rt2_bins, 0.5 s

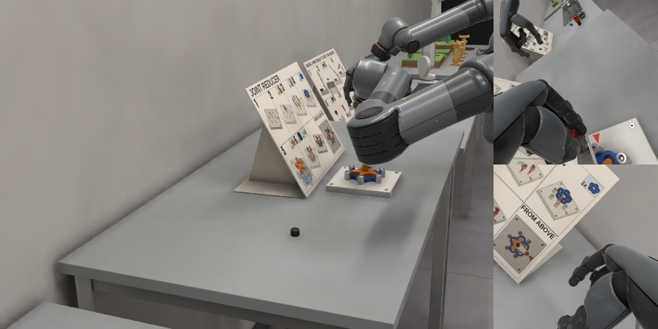R 512 -343 966, 0 0 -100, 97 24 0, 26, tips 17 17 124, 26 76 125, 6 44 75, -13 40 67. L 401 -37 918, 1 0 -100, -26 96 0, 3, tips 17 -36 123, 24 -53 125, 6 -58 124, -13 -42 56. Camera 48 1517 1373, 39 -87 -31, -91 -40 -3

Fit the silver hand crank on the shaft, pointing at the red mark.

0 128 128 128 128 128 128 185 128 128 128 128 128 128 128 128 128 128 128 128 128 130 120 123 126 108 255 128 128 128 128 128 128 128 128 128 128 128 128
